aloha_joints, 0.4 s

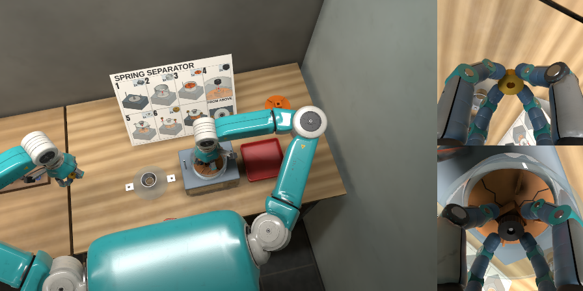R joints 96 59 -75 125 -78 85 163, 361 -161 129, 0 0 -100, -21 98 0, 34, tips 0 -24 123, 24 0 123, 0 24 123, -24 0 123. L joints 124 81 -104 122 -63 80 126, 375 273 200, 0 0 -100, 37 93 0, 20, tips 0 16 122, 16 0 122, 0 -17 122, -18 0 122. Torso joints 354. Base. Camera -77 -110 1246, 39 -8 -92, -21 -98 -1
[2.170, 1.411, -1.819, 2.134, -1.091, 1.392, 2.206, 0.16, 0.000, 0.016, 0.122, 0.016, 0.000, 0.122, 0.000, -0.017, 0.122, -0.018, 0.000, 0.122, 1.674, 1.027, -1.315, 2.177, -1.359, 1.490, 2.852, 0.27, 0.000, -0.024, 0.123, 0.024, 0.000, 0.123, 0.000, 0.024, 0.123, -0.024, 0.000, 0.123, 0.354, 0.000, 0.000, 0.000]

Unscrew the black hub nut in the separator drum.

[2.170, 1.411, -1.818, 2.134, -1.090, 1.392, 2.206, 0.04, 0.001, 0.000, 0.112, -0.004, 0.001, 0.111, 0.006, 0.006, 0.109, 0.002, 0.001, 0.111, 1.675, 1.026, -1.314, 2.175, -1.356, 1.491, 2.851, 0.19, 0.000, -0.019, 0.123, 0.019, 0.000, 0.123, 0.000, 0.018, 0.123, -0.019, 0.000, 0.123, 0.354, 0.000, 0.000, 0.000]
